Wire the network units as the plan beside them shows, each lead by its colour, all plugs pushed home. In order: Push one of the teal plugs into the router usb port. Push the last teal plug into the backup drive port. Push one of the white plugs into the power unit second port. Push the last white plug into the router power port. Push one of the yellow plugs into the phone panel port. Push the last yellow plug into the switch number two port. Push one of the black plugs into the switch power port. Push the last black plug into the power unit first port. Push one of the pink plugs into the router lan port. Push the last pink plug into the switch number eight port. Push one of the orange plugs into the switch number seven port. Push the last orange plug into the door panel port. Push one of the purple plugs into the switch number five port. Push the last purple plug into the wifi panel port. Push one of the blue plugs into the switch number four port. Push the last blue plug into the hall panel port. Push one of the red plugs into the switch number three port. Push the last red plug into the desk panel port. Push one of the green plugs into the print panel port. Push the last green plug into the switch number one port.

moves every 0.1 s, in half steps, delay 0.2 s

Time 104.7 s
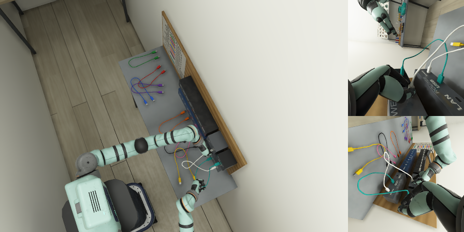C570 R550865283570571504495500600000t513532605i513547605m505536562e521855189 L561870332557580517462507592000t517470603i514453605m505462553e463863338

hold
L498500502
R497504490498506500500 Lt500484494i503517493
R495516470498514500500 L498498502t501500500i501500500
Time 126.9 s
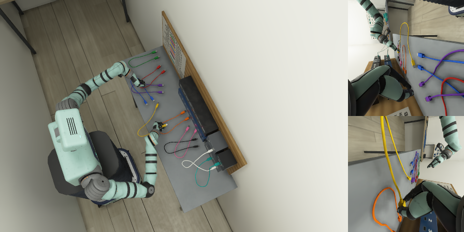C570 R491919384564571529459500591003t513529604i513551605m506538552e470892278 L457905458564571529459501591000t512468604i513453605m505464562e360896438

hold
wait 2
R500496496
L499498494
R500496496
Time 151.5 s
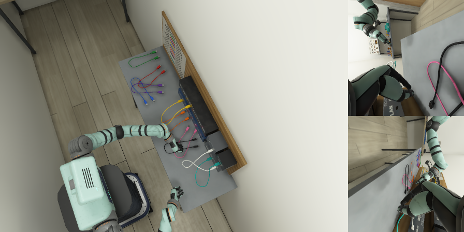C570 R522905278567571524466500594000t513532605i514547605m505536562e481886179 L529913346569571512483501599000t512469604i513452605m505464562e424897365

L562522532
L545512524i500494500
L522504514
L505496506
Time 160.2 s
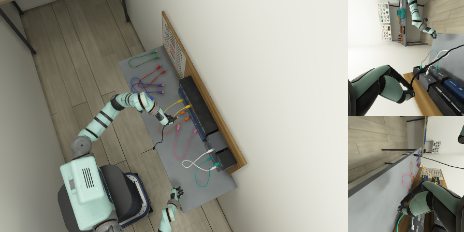C570 R522905278567571524466500594000t513532605i514547605m505536562e481886179 L506813359564571529458500591001t513471604i513452606m506462553e430836391

hold
hold
hold
hold
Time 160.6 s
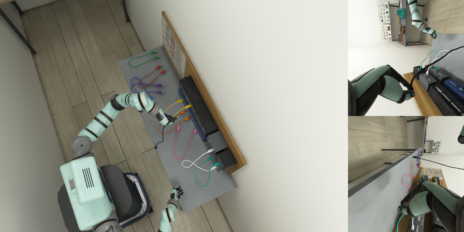C570 R522905278567571524466500594000t513532605i514547605m505536562e481886179 L506813359564571529458500591001t513471604i513452606m506462553e430836391

hold
hold
hold
hold
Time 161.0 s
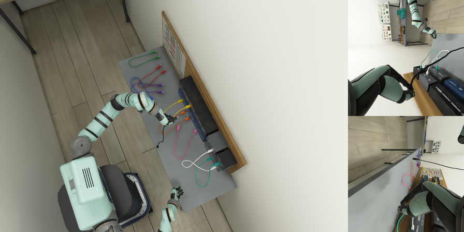C570 R522905278567571524466500594000t513532605i514547605m505536562e481886179 L506813359564571529458500591001t513471604i513452606m506462553e430836391

hold
hold
hold
hold
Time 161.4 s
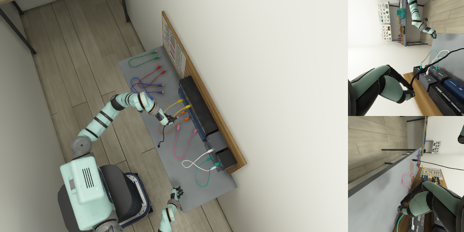C570 R522905278567571524466500594000t513532605i514547605m505536562e481886179 L506813359564571529458500591001t513471604i513452606m506462553e430836391

hold
hold
hold
hold
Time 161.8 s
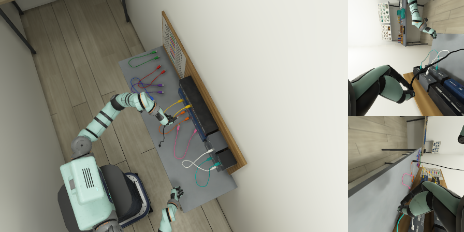C570 R522905278567571524466500594000t513532605i514547605m505536562e481886179 L506813359564571529458500591001t513471604i513452606m506462553e430836391

hold
hold
hold
hold
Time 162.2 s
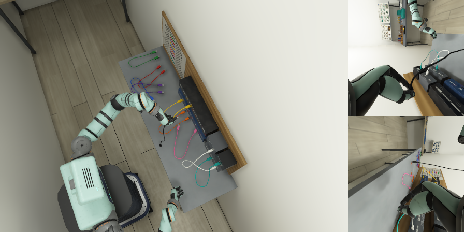C570 R522905278567571524466500594000t513532605i514547605m505536562e481886179 L506813359564571529458500591001t513471604i513452606m506462553e430836391

hold
hold
hold
hold
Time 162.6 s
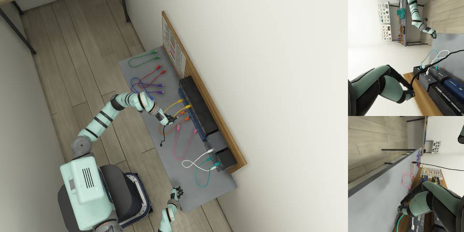C570 R522905278567571524466500594000t513532605i514547605m505536562e481886179 L506813359564571529458500591001t513471604i513452606m506462553e430836391

hold
hold
hold
hold
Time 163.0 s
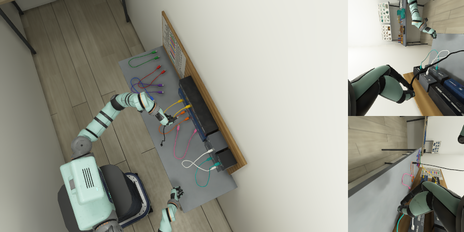C570 R522905278567571524466500594000t513532605i514547605m505536562e481886179 L506813359564571529458500591001t513471604i513452606m506462553e430836391

hold
hold
hold
hold
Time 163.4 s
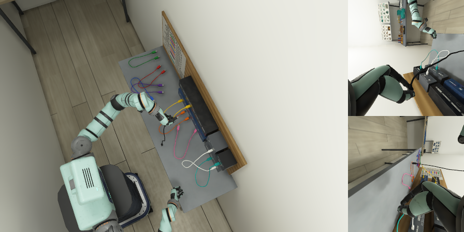C570 R522905278567571524466500594000t513532605i514547605m505536562e481886179 L506813359564571529458500591001t513471604i513452606m506462553e430836391

hold
hold
hold
hold
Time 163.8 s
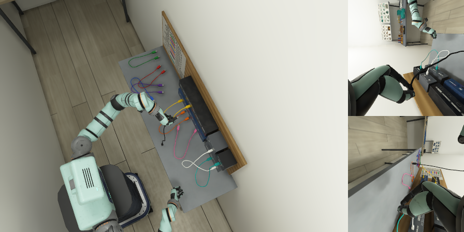C570 R522905278567571524466500594000t513532605i514547605m505536562e481886179 L506813359564571529458500591001t513471604i513452606m506462553e430836391

hold
hold
hold
hold
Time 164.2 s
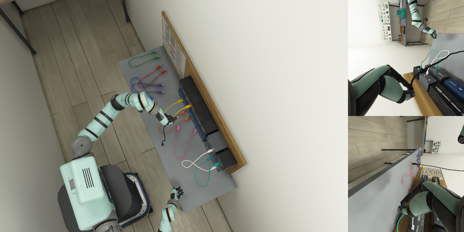C570 R522905278567571524466500594000t513532605i514547605m505536562e481886179 L506813359564571529458500591001t513471604i513452606m506462553e430836391

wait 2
Lt500487495
L500496500
L520498500
L546500499
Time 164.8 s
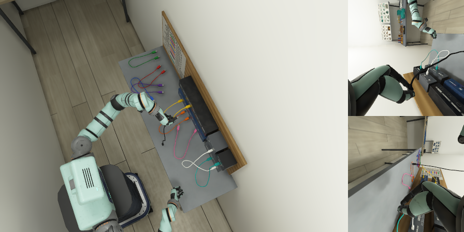C570 R522905278567571524466500594000t513532605i514547605m505536562e481886179 L506813359564571529458500591001t513471604i513452606m506462553e430836391

L556514500t501485495i503516494
L552532501t502482493i504519492
L532550501t502479492i504522490
L510558499t503477490i505524488
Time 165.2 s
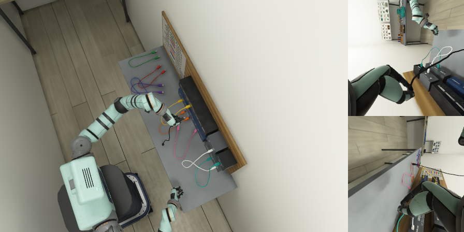C570 R522905278567571524466500594000t513532605i514547605m505536562e481886179 L518817359564571529459500591001t512471604i513452606m506462553e437838386

L494560501t502482493i503518492
L490560503t501487496i502513495
L486564505t502485495i501515494e483558506
L483568508t505482493i499518492e479562506
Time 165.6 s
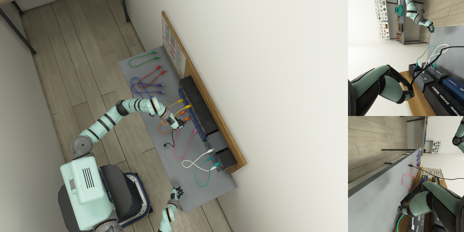C570 R522905278567571524466500594000t513532605i514547605m505536562e481886178 L518832359564571529458500591000t510470604i516453606m506462553e434848388

L477572512t507479492i502520491e469562509
L470572517t507476490i504523489e461560510
L468572517t507474488i505525488e457560508
L468572517t506473487i505526486e456558505
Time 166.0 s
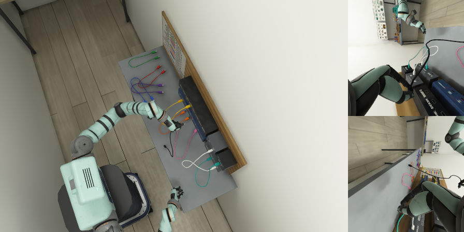C570 R522905278567571524466500594000t513532605i514547605m505536562e481886178 L514847362565571529458500591001t511471604i514452606m506462553e427862390

L468572517e454556503
L468572517e452554499
L468572519e451554495
L468572521e451550493
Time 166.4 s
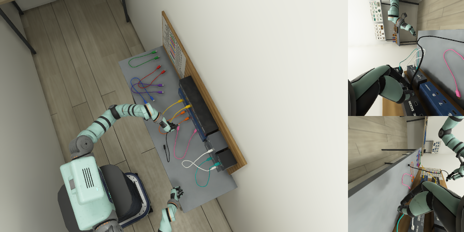C570 R522905278567571524466500594000t513532605i514547605m505536562e481886178 L507863366565570529458501591000t512470604i514452606m506462553e416875391

L468572521e451548489
L468572519t505476489i505525488e450548485
L466572518t504483493i503518492e448546483
L466572518t504488496i502513495e448542481
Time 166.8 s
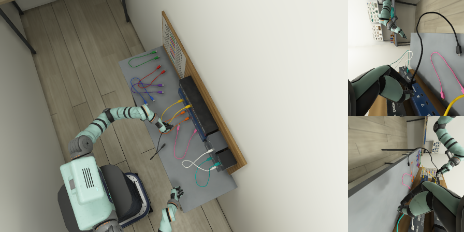C570 R522905278567571524466500594000t513532605i514547605m505536562e481886179 L501880370565571529459501591000t512470604i513452606m506462553e404887388

L468572521e452538479
L468570523e454536479
L468572519t501487495e455534476
L468570517e455530474
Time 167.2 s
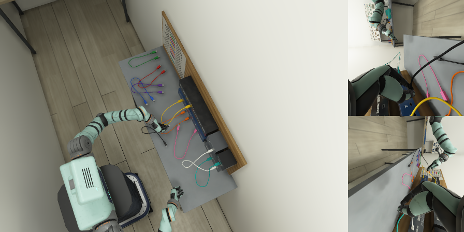C570 R522905278567571524466500594000t513532605i514547605m505536562e481886179 L494896375565571529459501591001t515471604i513452606m506462553e393896384

L466572518e457528472
L464572520e459526472
L470564517e467522475
L477554514e478516478
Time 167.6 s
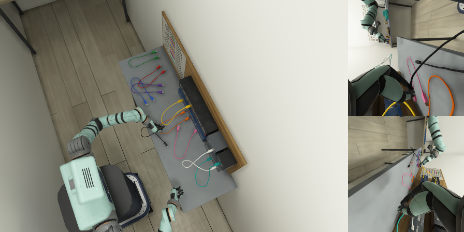C570 R522905278567571524466500594000t513532605i514547605m505536562e481886179 L487913379565571529459501591001t515471604i513452606m506462553e383902378

L485532508
L494508501
L498500500
hold
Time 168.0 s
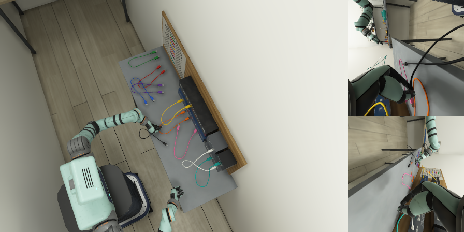C570 R522905278567571524466500594000t513532605i514547605m505536562e481886179 L484921381565571529459501591001t515471604i513452606m506462553e379904375

hold
hold
L498496498
hold
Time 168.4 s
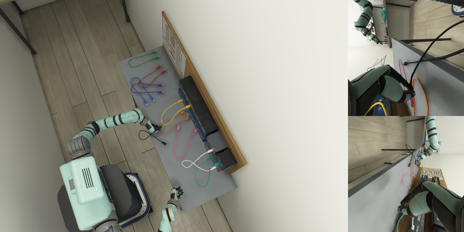C570 R522905278567571524466500594000t513532605i514547605m505536562e481886179 L484921382564571529458500591001t515471604i513452606m506462553e379904375

L496496502500502500500
L493496509500510500500t499487496
L489496515500518500500
L488498519500522500500
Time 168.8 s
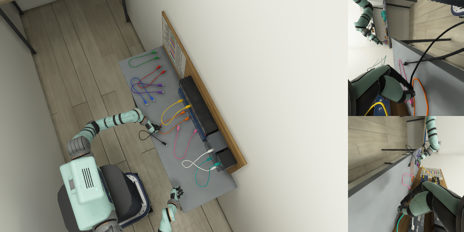C570 R522905278567571524466500594000t513532605i514547605m505536562e481886179 L483921382565571527462500592001t514471604i513452606m506462553e379903376

L486498522500526500500
L486496522500526500500
L486496524500526500500
L486496524500526500500
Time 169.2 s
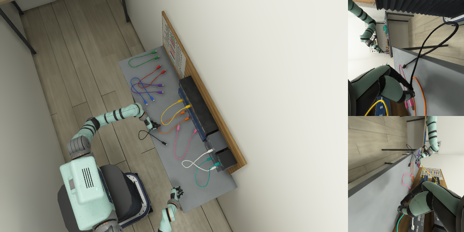C570 R522905278567571524466500594000t513532605i514547605m505536562e481886179 L480921387569571514479500598001t513471604i513452606m506462553e380899381

L486496522500526502500
L486496522500526502500
L486498520500524500500
L488498517502520500500
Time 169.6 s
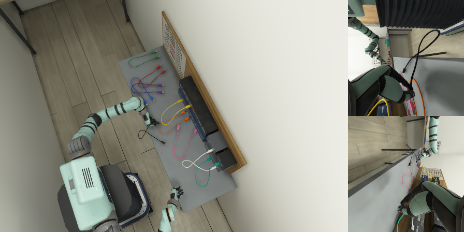C570 R522905278567571524466500594000t513532605i514547605m505536562e481886179 L478921391570571500499501600001t513471604i513452606m506462553e384894386

L491498513502516500500
hold
L498496500
hold
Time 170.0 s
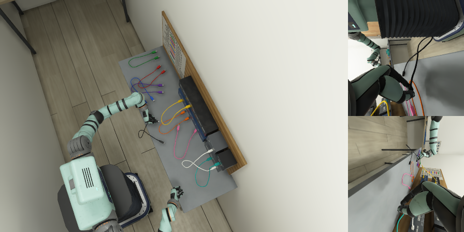C570 R522905278567571524466500594000t513532605i514547605m505536562e481886179 L476921394570571492511500599001t513471604i513452606m506462553e386891388

hold
hold
hold
hold
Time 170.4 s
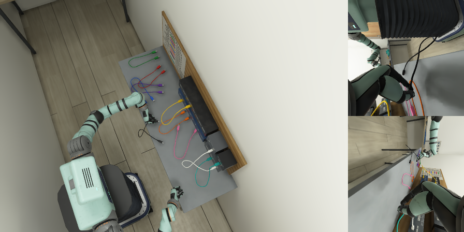C570 R522905278567571524466500594000t513532605i514547605m505536562e481886179 L476921394570571493511500599001t513471604i513452606m506462553e386891388

L500498496
hold
hold
hold
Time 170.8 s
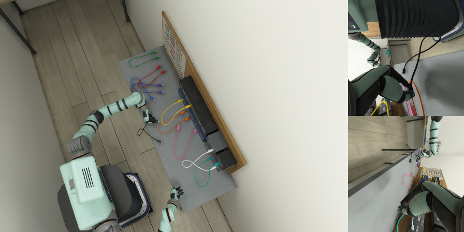C570 R522905278567571524466500594000t513532605i514547605m505536562e481886179 L476921394570571493511500599001t513471604i513452606m506462553e386892388

hold
hold
hold
Lt502486495
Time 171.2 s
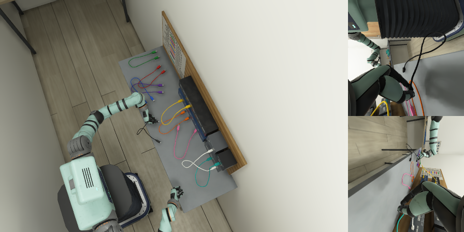C570 R522905278567571524466500594000t513532605i514547605m505536562e481886179 L476921394570571493511500599001t513471604i513452606m506462553e386892388

hold
hold
R490500521500508500500
R479502548500518500500
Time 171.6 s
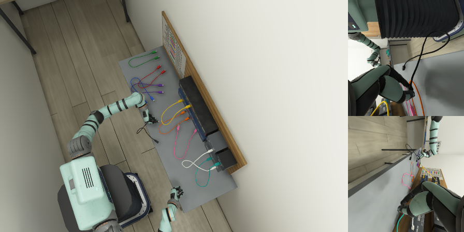C570 R522905278567571524466500594000t513532605i514547605m505536562e481886179 L476921394570571493511500599001t513471604i513452606m506462553e386892388

R471504573500526500500
R465504590500532500500e487580628
R462504596500536500500e475576643 L498496500
R461500592500534498500
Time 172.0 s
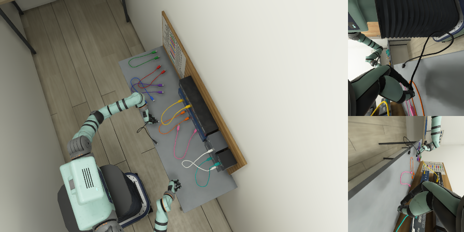C570 R517907293569571511484500599000t513532605i514547606m505536562e481900198 L476921394570571493511500599001t513471604i513452606m506462553e386892388

R467500574500528498500
R477500553500522500500
R489500527
hold
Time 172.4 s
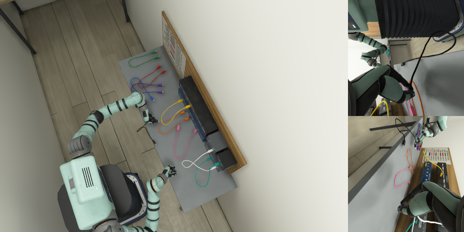C570 R511907310570571496506501600000t513532605i514547606m505536562e474909224 L476921394570571493511500599001t513471604i513452606m506462553e386891388

hold
hold
hold
hold
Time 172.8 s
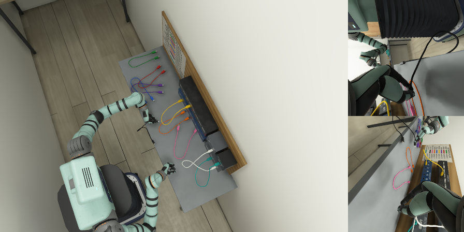C570 R510908311570571495507501600000t513532605i514547606m505536562e474909225 L476921394570571493511500599001t513471604i513452606m506462553e386891388

hold
R500498498
hold
hold
hold
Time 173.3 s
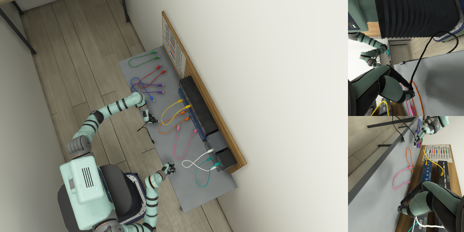C570 R510908311570571495506501600000t513532605i514547606m505536562e474909225 L476921394570571493511500599001t513471604i513452606m506462553e386891388

L502496496
L503496494 B499502500
L505496491 B499505500
L505498489 B498506500
L509498487 B498507500
L512496483 B497509500
